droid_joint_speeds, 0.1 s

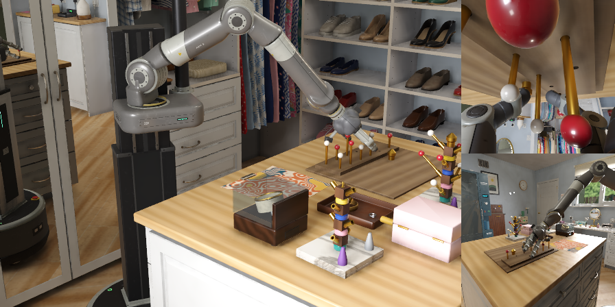R joints -54 53 17 91 -40 -6 -70, 322 741 65, 7 70 -71, -99 10 0, 23, tips 0 -24 176, 30 122 160, 0 22 178, -30 125 157. Torso joints 850. Base. Camera 2204 -436 823, -89 31 -34, 33 94 -2

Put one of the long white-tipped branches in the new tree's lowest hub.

[0.00, 0.00, 0.00, 0.00, 0.00, 0.00, 0.00, 0.90, 0.000, 0.018, 0.000, 0.000, 0.000, 0.000, 0.000, -0.025, 0.000, 0.000, 0.000, 0.000, 0.000, 0.000, 0.000, 0.00]
